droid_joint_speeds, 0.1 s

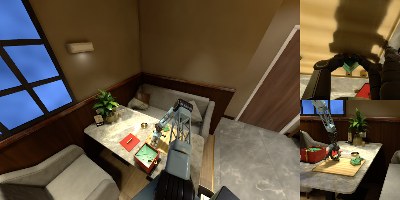R joints 57 78 25 90 -57 22 -112, 607 -395 33, 9 5 -99, -44 90 0, 8, tips 0 -18 175, 30 108 170, 0 14 177, -30 100 173. Torso joints 751. Base. Camera 12 150 1172, 67 -50 -55, -60 -80 0

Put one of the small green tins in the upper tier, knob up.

[0.01, -0.05, 0.01, 0.04, 0.01, 0.01, 0.00, 1.00, 0.000, 0.000, 0.000, 0.000, 0.000, 0.000, 0.000, 0.000, 0.000, 0.000, -0.015, 0.006, 0.000, 0.000, 0.000, 0.00]
